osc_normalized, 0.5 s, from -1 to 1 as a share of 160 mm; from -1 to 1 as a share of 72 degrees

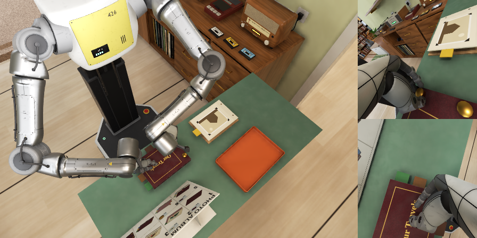R 514 -113 55, 24 67 -70, -23 -66 -71, 10, tips 15 31 134, 16 69 136, 7 47 80, -11 44 72. L 471 41 48, 0 0 -100, 72 -69 0, 18, tips 15 -31 134, 26 -66 135, 7 -65 135, -11 -43 71. Base. Camera 851 -246 1108, -38 32 -87, 63 78 1

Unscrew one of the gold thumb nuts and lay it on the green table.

[0.000, -0.002, 0.000, 0.000, 0.000, 0.000, 0.53, 0.000, 0.000, 0.000, 0.000, 0.000, 0.000, 0.000, 0.000, 0.000, 0.000, 0.000, 0.000, -0.004, -0.003, -0.002, 0.001, 0.001, 0.268, 1.00, 0.001, -0.050, -0.016, -0.004, 0.035, -0.008, 0.001, 0.009, -0.011, 0.000, -0.004, -0.028, 0.000, 0.000, 0.000]
